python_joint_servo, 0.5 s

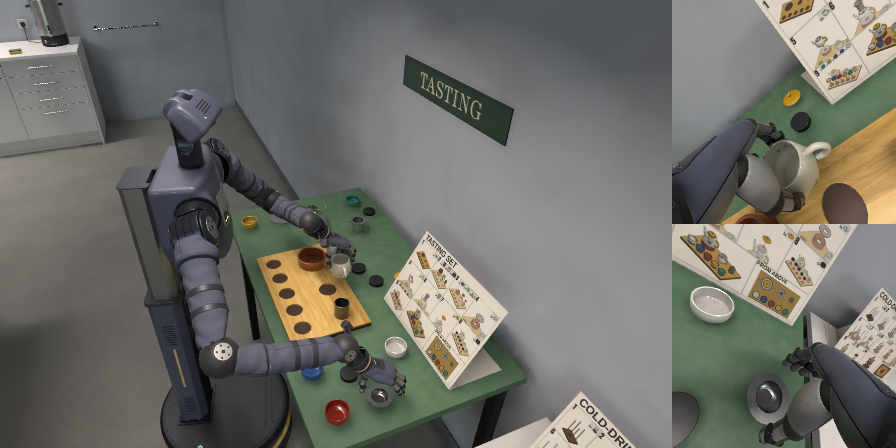R joints 20 62 -35 88 51 -42 21, 543 -436 60, 0 0 -100, 100 1 0, 86, tips 15 -4 124, 21 97 126, 4 97 125, -12 98 122, -28 98 106. L joints 34 21 -59 111 5 -99 72, 490 66 112, 0 0 -100, -97 -24 0, 65, tips 15 -8 124, 24 -88 125, 6 -88 125, -10 -43 56, -22 -42 51. Torso joints 781. Base. Camera 324 -1249 1186, 9 82 -56, 99 -11 0
right.servo_j([0.347, 1.078, -0.615, 1.540, 0.884, -0.735, 0.362])
right.gripper.move(0.086)
right.move_thumb(0.015, -0.004, 0.124)
right.move_index(0.021, 0.097, 0.126)
right.move_middle(0.004, 0.097, 0.125)
right.move_ring(-0.012, 0.098, 0.122)
right.move_little(-0.028, 0.098, 0.106)
left.servo_j([0.600, 0.368, -1.038, 1.934, 0.086, -1.719, 1.263])
left.gripper.move(0.065)
left.move_thumb(0.015, -0.008, 0.124)
left.move_index(0.024, -0.088, 0.125)
left.move_middle(0.006, -0.088, 0.125)
left.move_ring(-0.010, -0.043, 0.056)
left.move_little(-0.022, -0.042, 0.051)
torso.move(0.781)
base.move(0.000, 0.000, 0.000)

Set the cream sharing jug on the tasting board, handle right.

right.servo_j([0.348, 1.077, -0.615, 1.541, 0.883, -0.735, 0.363])
right.move_index(0.021, 0.097, 0.125)
right.move_middle(0.004, 0.098, 0.125)
right.move_ring(-0.012, 0.097, 0.122)
left.servo_j([0.500, 0.253, -1.132, 1.916, -0.087, -1.829, 1.421])
left.gripper.move(0.050)
left.move_thumb(0.015, -0.030, 0.122)
left.move_index(0.023, -0.076, 0.125)
left.move_middle(0.006, -0.076, 0.123)
left.move_ring(-0.011, -0.043, 0.056)
left.move_little(-0.021, -0.041, 0.051)
